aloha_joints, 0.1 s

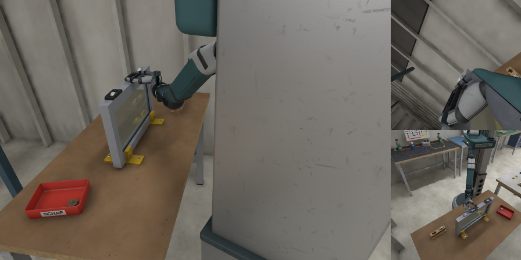R joints -70 134 1 -48 93, 280 696 997, -29 95 7, 96 29 0, 46, tips 18 5 125, 16 87 126, 6 45 63. Torso joints 971. Base. Camera -419 -24 1343, 72 45 -53, 52 -86 -2
[-1.220, 2.336, 0.017, -0.836, 1.615, 0.48, 0.018, 0.005, 0.125, 0.016, 0.087, 0.126, 0.006, 0.045, 0.063, 0.971, 0.000, 0.000, 0.000]

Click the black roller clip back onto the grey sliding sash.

[-1.219, 2.320, 0.056, -0.859, 1.612, 0.03, 0.017, 0.034, 0.122, 0.018, 0.059, 0.122, 0.007, 0.045, 0.063, 0.980, 0.000, 0.000, 0.000]
